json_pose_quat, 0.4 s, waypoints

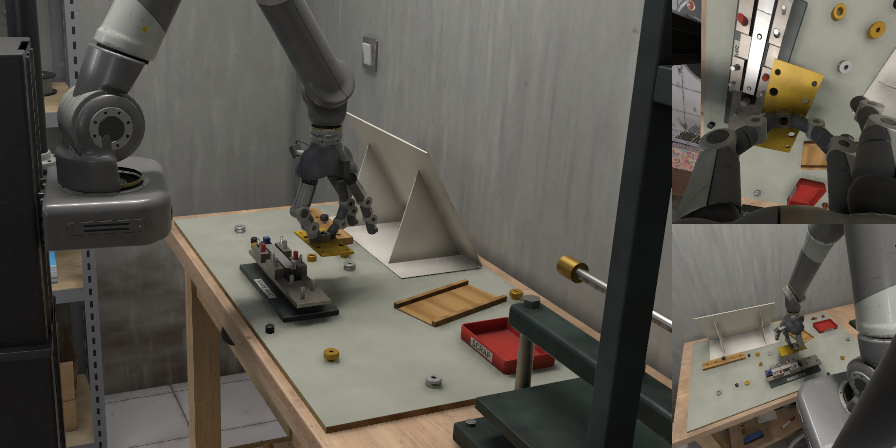R 465 94 143, 0 0 -100, 92 39 0, 18, tips 0 -22 175, 30 95 176, 0 19 177, -30 96 176. Base. Camera 55 -1498 707, 25 91 -32, 97 -25 3
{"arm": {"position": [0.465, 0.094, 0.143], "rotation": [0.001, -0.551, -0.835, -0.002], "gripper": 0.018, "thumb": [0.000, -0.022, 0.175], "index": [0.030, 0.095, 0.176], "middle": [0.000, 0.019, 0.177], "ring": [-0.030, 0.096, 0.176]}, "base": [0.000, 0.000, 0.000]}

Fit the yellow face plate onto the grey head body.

{"arm": {"position": [0.420, 0.129, 0.146], "rotation": [0.002, -0.572, -0.821, -0.001], "gripper": 0.004, "thumb": [0.000, -0.002, 0.166], "middle": [0.000, -0.012, 0.161]}}
